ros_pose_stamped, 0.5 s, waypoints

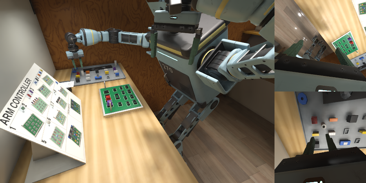R 598 -508 898, -1 0 -100, -100 -5 1, 37. L 354 241 1160, 0 0 -100, 52 -86 0, 110. Base. Camera 630 556 1293, -38 -75 -54, -89 45 0
right_pose: {position: {x: 0.5983, y: -0.5078, z: 0.8980}, orientation: {x: 0.723, y: -0.691, z: -0.005, w: 0.005}}
right_gripper: {position: 0.0369}
left_pose: {position: {x: 0.3542, y: 0.2414, z: 1.1600}, orientation: {x: 0.963, y: 0.269, z: 0.000, w: 0.000}}
left_gripper: {position: 0.1100}
base: {forward: 0.0000, left: 0.0000, turn_left: 0.000}

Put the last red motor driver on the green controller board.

right_pose: {position: {x: 0.6103, y: -0.5599, z: 0.8715}, orientation: {x: 0.658, y: -0.753, z: 0.000, w: 0.007}}
left_pose: {position: {x: 0.3545, y: 0.2412, z: 1.1597}, orientation: {x: 0.963, y: 0.269, z: -0.001, w: 0.000}}
